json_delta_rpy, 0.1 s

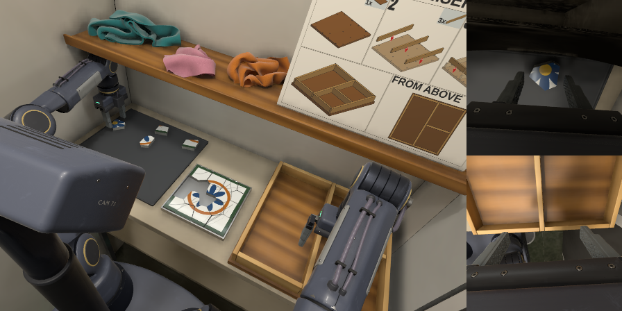R 279 -361 173, 0 0 -100, 0 -100 0, 110. L 520 442 39, 0 0 -100, 100 -2 0, 61. Base. Camera -87 -225 717, 68 21 -70, 41 -91 12

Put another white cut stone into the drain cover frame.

{"left": {"position": {"x": -0.1, "y": 0.1, "z": -3.3}}}
